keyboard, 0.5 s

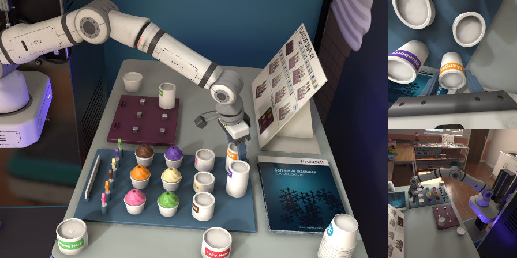R 169 777 1012, 24 97 10, -37 -1 93, 55. Camera 853, 3 57 82, 100 -6 0

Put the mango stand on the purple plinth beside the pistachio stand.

> a23 r28 w25 e2 x10
